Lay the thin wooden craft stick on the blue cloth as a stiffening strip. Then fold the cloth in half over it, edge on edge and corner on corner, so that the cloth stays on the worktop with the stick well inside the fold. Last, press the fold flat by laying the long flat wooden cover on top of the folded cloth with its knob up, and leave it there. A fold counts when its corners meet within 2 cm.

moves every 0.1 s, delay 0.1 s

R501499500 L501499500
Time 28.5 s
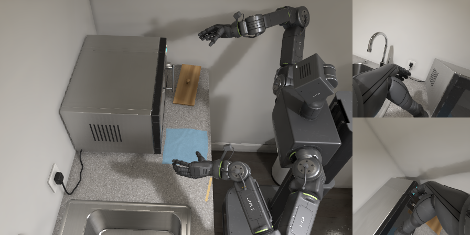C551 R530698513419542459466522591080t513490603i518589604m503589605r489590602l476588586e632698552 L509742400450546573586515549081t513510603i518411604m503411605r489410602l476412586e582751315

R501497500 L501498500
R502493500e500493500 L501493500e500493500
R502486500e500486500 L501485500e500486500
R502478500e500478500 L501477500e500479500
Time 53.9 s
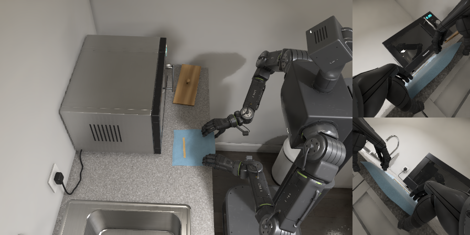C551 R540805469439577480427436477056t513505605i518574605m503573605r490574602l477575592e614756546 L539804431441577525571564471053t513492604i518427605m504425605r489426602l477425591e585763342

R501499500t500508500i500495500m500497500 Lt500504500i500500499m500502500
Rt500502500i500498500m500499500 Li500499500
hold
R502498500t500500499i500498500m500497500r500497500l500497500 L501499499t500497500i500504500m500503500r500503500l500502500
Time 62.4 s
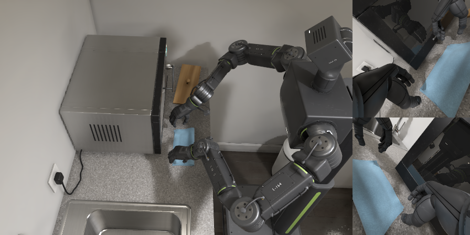C551 R506789480489599501407490465032t513517604i518562605m503562605r490562602l477564592e580737546 L506786423486599505592515463032t513483605i518438605m503438605r490438602l477436592e561739341

R520485553507490507500 L525472446505500512500
R520487555507491507500 L525473445505500512500e548476447
R518489556507491507500 L525473445505500512500e552471451
R516490557507491507500 L525474445505500512500e556467457
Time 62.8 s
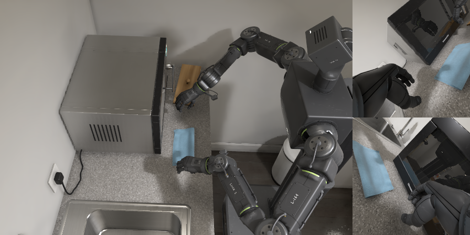C551 R513784500480598508413486453032t513517604i518562605m503562605r490562602l477564592e594726558 L514776404471595512588531464032t513483605i518438605m503438605r490438602l477436592e578731321

R514492557507491507500 L525475446505500512500
R511494558506491506500 L522477451504500511500
R508497559506491506500 L518482462503500508500
R505499559506491506500 L512488475502501505500
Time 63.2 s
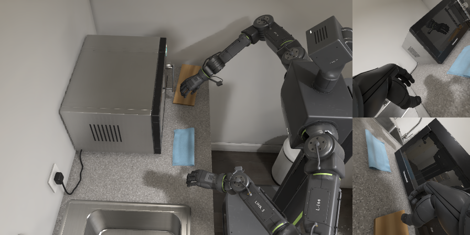C551 R517782521471595512421483442032t513517604i518562605m503562605r490562602l477564592e607716564 L521767386458589517583545467032t513483605i518438605m503438605r490438602l477436592e597718310

R502501557506492506500 L506495488
R501501555506493506500 L503499495500500501500
R500501552506493506500
R501501549505494506500
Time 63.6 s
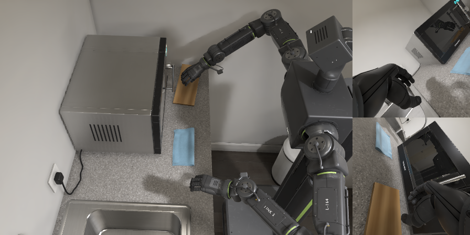C551 R517782541463591516428482433032t513517604i518562605m503562605r490562602l477564592e613711565 L522766383457588518582547467032t513483605i518438605m503438605r490438602l477436592e601715308

R501500541504495505500
R501500532503496504500
R501499519503497503500
R501500508
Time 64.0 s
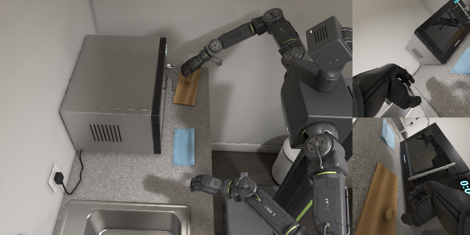C551 R517782554457589517433482428032t513517604i518562605m503562605r490562602l477564592e615711565 L522766383457588517582547467032t513483605i518438605m503438605r490438602l477436592e601715308

hold
R501500500500500500500
hold
R501499499
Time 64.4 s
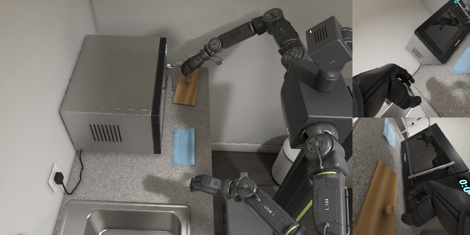C551 R517782555457588518433482428032t513517604i518562605m503562605r490562602l477564592e615711565 L522766383457588517582547467032t513483605i518438605m503438605r490438602l477436592e601715308

hold
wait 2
Rt500498501i500502501m500501500
Rt500491502i500511502m500507501r500492496l501497500
Rt500482501i501518501m501517501r501480485l503482494
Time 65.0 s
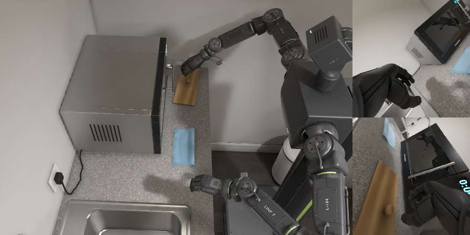C551 R517782554457588518433482428035t513515605i518564606m503562605r490562602l477564592e615711565 L522766383457588517582547467032t513483605i518438605m503438605r490438602l477436592e601715308

Rt500477498i501519499m502523500r502474468l506470479
Rt500481497i502516497m502521499r502481460l504474465
Ri501510498r501492473l503487468
Rl500498480
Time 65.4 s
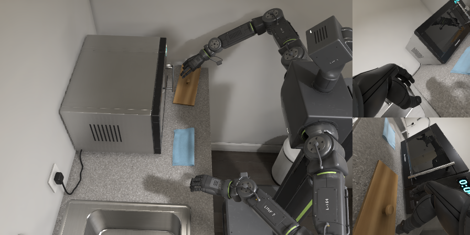C551 R517782554457588518433482428080t512492604i520586605m505587606r492533564l482532564e615711565 L522766383457588517582547467032t513483605i518438605m503438605r490438602l477436592e601715308

Rt500499500
Rr500500498l500501497
R501500500t500502501i500496501m500498500r500501497l500501498
R501505500t500507501i500490501m500493500
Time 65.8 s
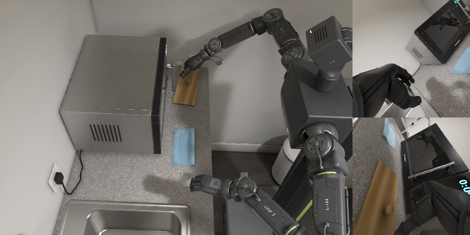C551 R517782554457588518433482428080t512490603i520588605m505589605r492534557l482533551e615711565 L522766383457588517582547467032t513483605i518438605m503438605r490438602l477436592e601715308

R501511500t500512501i500486501m500488500r500500498
R501516500t500512501i500488500m500489500
R501517500t500512500i500489500m500488500
R501517499t500512500i500496500m500488500
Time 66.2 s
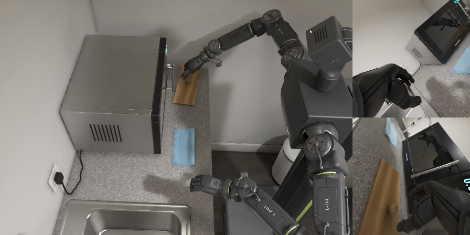C551 R517788555457588518433482428058t513503605i520572605m505576605r492534556l482533550e613713565 L522766383457588517582547467032t513483605i518438605m503438605r490438602l477436592e601715308

R501516499t500505500i500496500m500495500
R501516499t500505500i500496500m500495500
R502516500t500507499m500497499
R502516500t500499500i500499500m500499500
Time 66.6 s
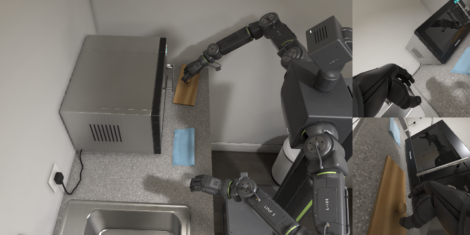C551 R517794554457588518433482428043t513512604i520567606m505568605r492534556l482533550e611717564 L522766383457588517582547467032t513483605i518438605m503438605r490438602l477436592e601715308

R502514500t500504500i500497500m500497500
R501510499t500499500i500500499m500499500
Ri500500499
Ri500501500
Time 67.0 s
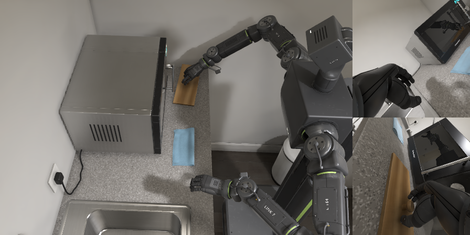C551 R517798555457588518433482428040t512513604i520566605m505566605r492534556l482533550e610719563 L522766383457588517582547467032t513483605i518438605m503438605r490438602l477436592e601715308

Rt501498500m500501500
R501500500
Rt502501500i500499500m500499500
Rt501505500i500495500m500495500
R500500500 L501499500
R499500500i500495500m500495500
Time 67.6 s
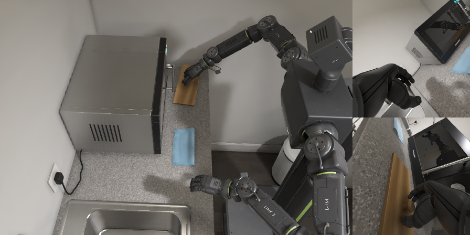C551 R517798555457588518433482428036t511515604i520564605m505564605r492534556l482533550e610719563 L522766383457588517582547467032t513483605i518438605m503438605r490438602l477436592e601715308

R499500500t501504500i500495500m500495500
Ri500495500m500495500
Rt501503500i500495500m500495500
Rt501503500i500495500m500495500
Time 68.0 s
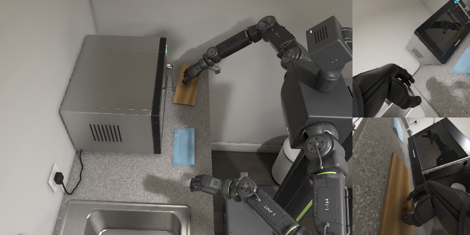C551 R517798555457588518433482428026t512519604i520558605m505558605r492534556l482533550e610720563 L522766383457588517582547467032t513483605i518438605m503438605r490438602l477436592e601715308

Rt501503500i500495500m500495500
Rt501503500i500495500m500495500
Rt501503500i500495500m500495500
Rt500504500i500495500m500495500
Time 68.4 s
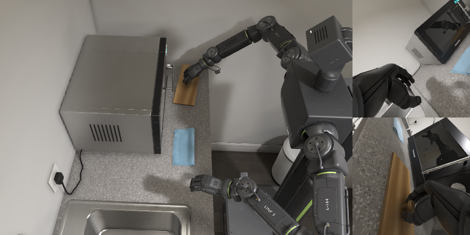C551 R516798555457588518433482428017t512522604i520552605m505552605r492534556l482533550e610720563 L522766383457588517582547467032t513483605i518438605m503438605r490438602l477436592e601715308

Ri500495500m500500499
Rt500504501i500494500m500501500
Rt500504501m500502500
R504496497500498500500t501501500i499497499m500499500
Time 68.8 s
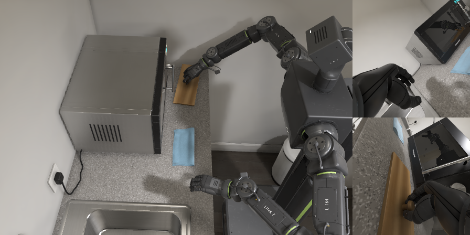C551 R516798555457588518433482428012t512525605i521548606m505551605r492534556l482533550e610720563 L522766383457588517582547467032t513483605i518438605m503438605r490438602l477436592e601715308

R506493494500496500500t501505498i498495498m500496499r500500499
R506487488500495500500t502511496i498493497m500494498r500500497l500500498
R505484483500494500500t501509497i499496498m500497498l501500498
R504481477500494500500t501510497i499494498m500496498
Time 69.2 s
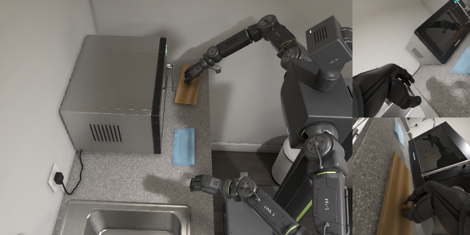C551 R518795552456589516436482425009t513526604i520546606m505549605r492534554l482533549e611717564 L522766383457588517582547467032t513483605i518438605m503438605r490438602l477436592e601715308

R503482472500494500500t501510497i499493498r500500498l501501498
R501485467500495500500t501511497m500495499r500500498
R499490463t501512497r500500498l500500498
R498493466499498501500i498492497r500500498l500500498
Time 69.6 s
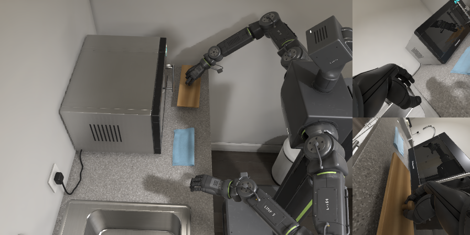C551 R518790542456589513441483421008t512526604i520546606m506548605r492534551l482534546e611715564 L522766383457588517582547467032t513483605i518438605m503438605r490438602l477436592e601715308

R498495472499498501500r500500498
R500496482r500500498l500500498
R500497491500499500500
hold
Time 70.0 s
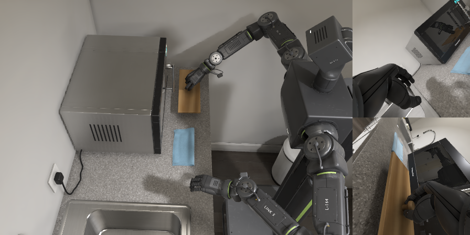C551 R517789533455588512443482420008t512526604i520546606m506548605r492533549l482534544e610715564 L522766383457588517582547467032t513483605i518438605m503438605r490438602l477436592e601715308

Rt503512497r500501499l500501499
hold
R501499499
R501499489
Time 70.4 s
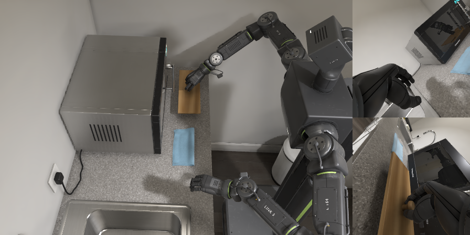C551 R517788532455588512443482420008t512526604i520546606m506548605r492534548l482535543e610715564 L522766383457588517582547467032t513483605i518438605m503438605r490438602l477436592e601715308

R500499476r500501499e492504498
R498499465500500500500
R497498460
R497498458
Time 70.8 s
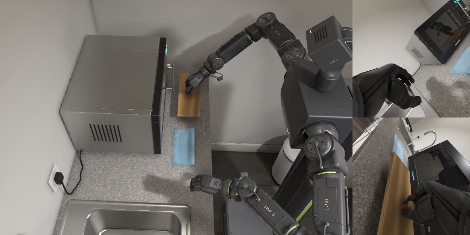C551 R517789524455588512444482419008t512526604i520546606m506548605r492535547l482535543e607717563 L522766383457588517582547467032t513483605i518438605m503438605r490438602l477436592e601715308

R496498453
R496498448
R495498445
R495498444
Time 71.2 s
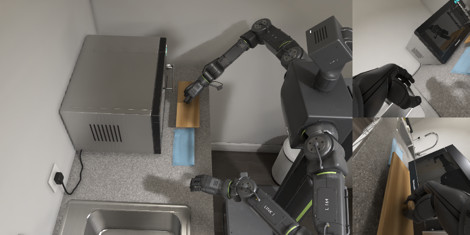C551 R515789506455589512443482420008t512526604i520546606m506548605r492535547l482535543e601726560 L522766383457588517582547467032t513483605i518438605m503438605r490438602l477436592e601715308

R496499443
R496499443
R496499444
R496498445
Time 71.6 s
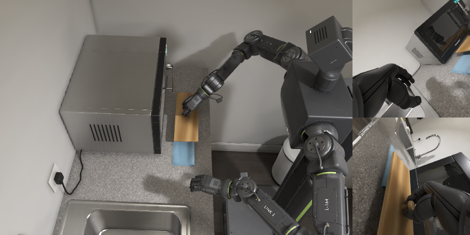C551 R512789486455589512443482420008t512526604i520546606m506548605r492535547l482535543e592739552 L522766383457588517582547467032t513483605i518438605m503438605r490438602l477436592e601715308

R497499448500501500500
R497500452
R498501457
R498501461
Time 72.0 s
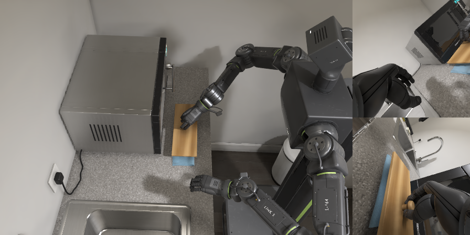C551 R510789467455589513442482420008t512526604i520546606m506548605r492535547l482535543e584749541 L522766383457588517582547467032t513483605i518438605m503438605r490438602l477436592e601715308

R499502464
R499503468
R500507478
R500511488
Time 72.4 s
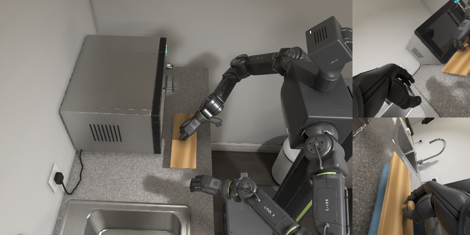C551 R509790454455589513442482420008t512526604i520546606m506548605r492535547l482535543e579754532 L522766383457588517582547467032t513483605i518438605m503438605r490438602l477436592e601715308

R501513496
R502511500
R502509501
R501508501
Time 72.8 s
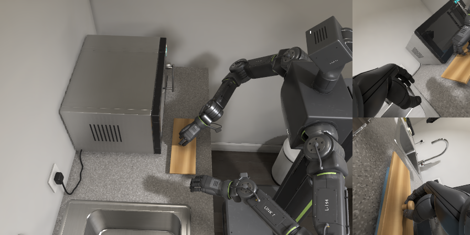C551 R509795452455589513442482420008t512526604i520546606m506548605r492535547l482535543e580756530 L522766383457588517582547467032t513483605i518438605m503438605r490438602l477436592e601715308

R501505500
hold
hold
hold
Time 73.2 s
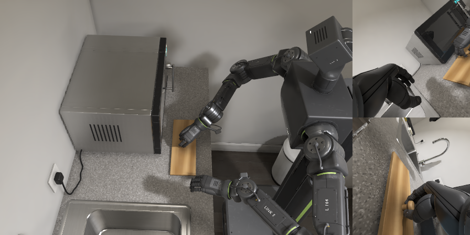C551 R509797452455589513442482420008t512526604i520546606m506548605r492535547l482535543e580757529 L522766383457588517582547467032t513483605i518438605m503438605r490438602l477436592e601715308

hold
hold
R501499501
R501499502
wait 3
Rt502509497i499495498m499497498r500501500
R501498500t501503499i500498499m500499499
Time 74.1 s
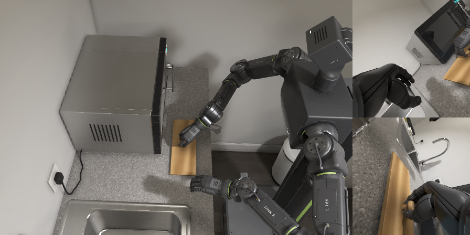C551 R509797452455589513442482420008t512526604i520546606m505548605r492536547l482535543e581757530 L522766383457588517582547467032t513483605i518438605m503438605r490438602l477436592e601715308

R501497500t500499500i500501500m500501500r500499500
R501496500t500498500m500501500r500499500
R501495501t500498500i499502500m500502500
R501493501t500498500i500502500m500502500
R501486501t500495500i500507500m500507500r500500501l500500501e494493504
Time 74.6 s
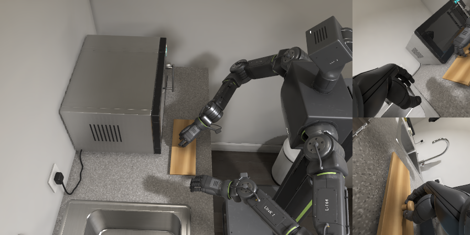C551 R509796452455589512442482420013t512523604i520549606m506550605r492535547l482535543e580756530 L522766383457588517582547467032t513483605i518438605m503438605r490438602l477436592e601715308

R502477501t500489500i500515499m500513500l500499503e492489505
R503470504t500483499i500520498m500516500r500499505
R505466509i499516498r500499504l501499504
R512467522t500496500i499507500
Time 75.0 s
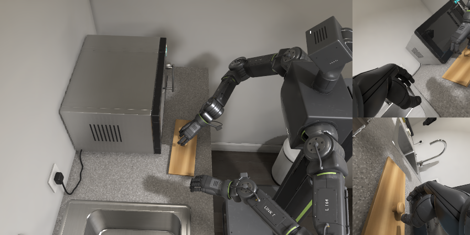C551 R509787453455588512442482420042t512510604i520566605m506565606r492534550l482534546e578752533 L522766383457588518582547467032t513483605i518438605m503438605r490438602l477436592e601715308

R520470536t500503501i500500501r500500502l500499503
R525473547l500499502
R528475552i500498500r500500502
R528476553l500500501
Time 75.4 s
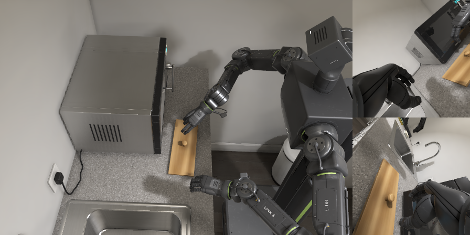C551 R516777466455588512442482420045t512510605i520569605m506568605r492534553l482533549e587742547 L522766383457588518582547467032t513483605i518438605m503438605r490438602l477436592e601715308

R528476552500500500500i500499500r500500502
R527477551
R526477549
R522482540
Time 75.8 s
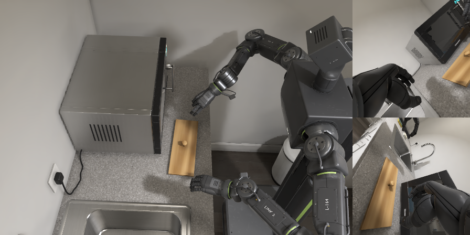C551 R526768484454588512443481420044t512511605i520568605m506568605r492534555l482533550e603725561 L522766383457588518582547467032t513483605i518438605m503438605r490438602l477436592e601715308

R516487530
R509493517
hold
hold
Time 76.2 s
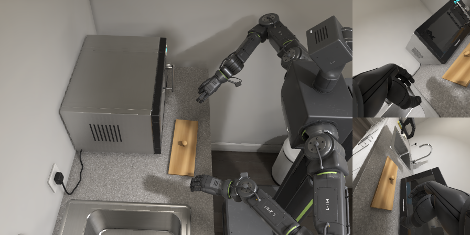C551 R531764494455588512443482420044t512511605i520567605m506568605r492534555l482533550e611715564 L522766383456588517582547467032t513483605i518438605m503438605r490438602l477436592e601715308

R501499500
hold
hold
hold
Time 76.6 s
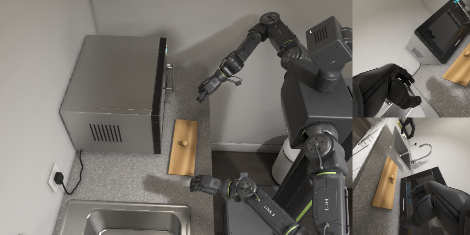C551 R531763494455588512443482420044t512511605i520567605m506568605r492534555l482533550e611715564 L522766383457588517582547467032t513483605i518438605m503438605r490438602l477436592e601715308

hold
hold
hold
hold
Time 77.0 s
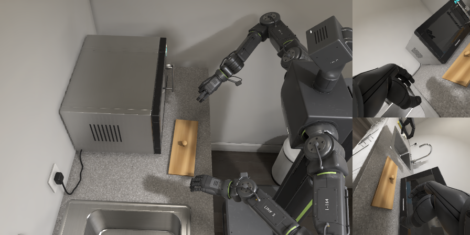C551 R531763494455588512443482420044t512511605i520567605m506568605r492534555l482533550e611715564 L522766383457588517582547467032t513483605i518438605m503438605r490438602l477436592e601715308

hold
hold
hold
hold
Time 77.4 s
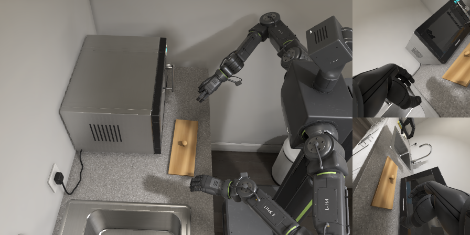C551 R531763494455588512442482420044t512511605i520567605m506568605r492534555l482533550e611715564 L522766383457588517582547467032t513483605i518438605m503438605r490438602l477436592e601715308

done
